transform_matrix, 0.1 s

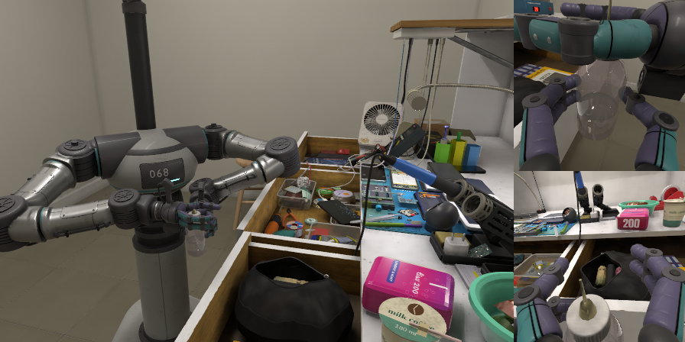R 397 13 837, 62 79 0, 79 -62 -1, 51, tips 0 -32 96, 8 31 97, -8 31 97. L 365 -10 792, 88 -46 -6, -46 -89 1, 30, tips 0 22 95, 8 -20 97, -8 -20 96. Camera 978 -223 1137, -82 47 -32, 50 87 0
right matrix: 0.006 0.788 0.616 0.397 -0.001 -0.616 0.788 0.013 1.000 -0.005 -0.003 0.837; gripper: 0.051; thumb: 0.000 -0.032 0.096; index: 0.008 0.031 0.097; middle: -0.008 0.031 0.097
left matrix: 0.052 -0.463 0.885 0.365 -0.020 -0.886 -0.463 -0.010 0.998 0.006 -0.056 0.792; gripper: 0.030; thumb: 0.000 0.022 0.095; index: 0.008 -0.020 0.097; middle: -0.008 -0.020 0.096

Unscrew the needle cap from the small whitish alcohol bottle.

right matrix: 0.005 0.787 0.617 0.402 -0.001 -0.617 0.787 0.020 1.000 -0.005 -0.003 0.837; index: 0.008 0.032 0.097; middle: -0.008 0.032 0.097
left matrix: 0.052 -0.464 0.885 0.365 -0.021 -0.886 -0.463 -0.010 0.998 0.006 -0.056 0.792; gripper: 0.016; thumb: 0.000 -0.013 0.074; index: 0.008 0.011 0.081; middle: -0.008 0.011 0.081
